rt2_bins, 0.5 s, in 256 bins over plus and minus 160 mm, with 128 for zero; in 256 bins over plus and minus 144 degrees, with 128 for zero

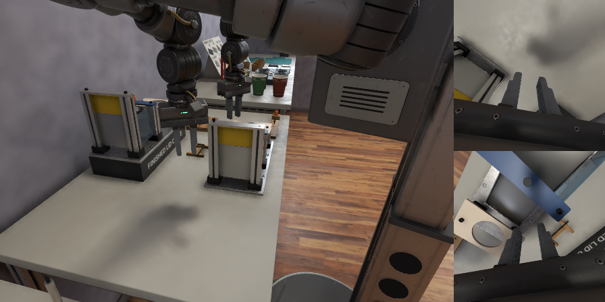R 456 -100 976, 0 0 -100, 33 94 0, 26. L 410 216 989, 0 0 -100, 69 72 0, 26. Base. Camera 14 666 1301, 46 -75 -47, -85 -53 1

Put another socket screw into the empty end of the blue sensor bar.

0 125 41 102 128 128 104 194 128 128 128 128 128 128 194 128 128 128
